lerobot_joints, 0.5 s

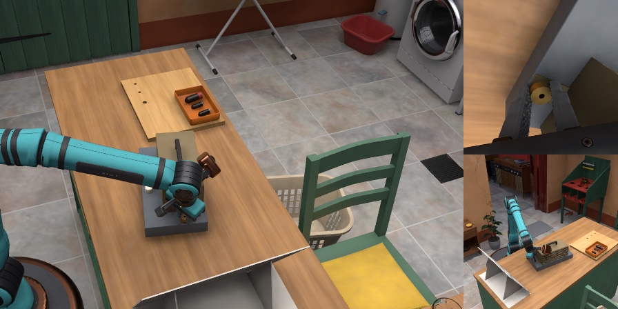R joints 37 2 101 15 79 -57, 577 -322 68, 12 23 -97, -29 94 18, 24. Base. Camera -6 -1228 1312, 47 57 -67, 80 -60 5
{"j1.pos": 37.3, "j2.pos": 2.2, "j3.pos": 101.5, "j4.pos": 14.9, "j5.pos": 78.9, "j6.pos": -56.7, "grip.pos": 21, "forward.pos": 0.0, "left.pos": 0.0, "turn_left.pos": 0.0}

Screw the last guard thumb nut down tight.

{"j1.pos": 37.4, "j2.pos": 2.4, "j3.pos": 101.3, "j4.pos": 15.2, "j5.pos": 79.3, "j6.pos": -0.3, "grip.pos": 16, "forward.pos": 0.1, "left.pos": 0.1, "turn_left.pos": 0.0}
